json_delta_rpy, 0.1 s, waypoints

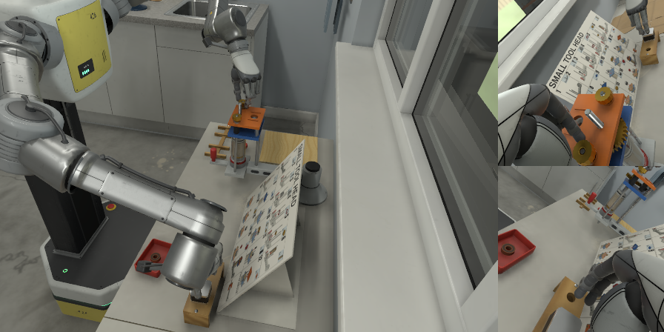R 619 -498 122, 0 0 -100, -2 100 0, 58, tips 13 14 134, 25 88 136, 7 88 135, -11 43 72. L 594 42 291, -1 1 -100, -70 72 1, 19, tips 15 -26 134, 17 -76 136, 7 -47 79, -11 -44 71. Base. Camera 779 -954 816, -12 78 -61, 98 19 5

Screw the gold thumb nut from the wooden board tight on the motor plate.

{"right": {"position": {"x": -0.1, "y": -0.6, "z": -0.5}, "thumb": {"thumb_x": -0.1, "thumb_y": 0.1, "thumb_z": 0.0}, "index": {"index_x": 0.0, "index_y": -0.3, "index_z": -0.8}, "middle": {"middle_x": 0.0, "middle_y": 0.3, "middle_z": 0.2}, "ring": {"ring_x": 0.0, "ring_y": -0.7, "ring_z": -0.6}}, "left": {"position": {"x": 1.0, "y": -2.1, "z": -0.1}, "rotation": {"roll": -0.4, "pitch": -0.7, "yaw": 40.0}, "thumb": {"thumb_x": 0.2, "thumb_y": 0.3, "thumb_z": 0.0}, "index": {"index_x": -0.2, "index_y": 0.0, "index_z": 0.0}, "middle": {"middle_x": -0.2, "middle_y": -0.5, "middle_z": -0.2}, "ring": {"ring_x": 0.0, "ring_y": 0.1, "ring_z": -0.5}}}
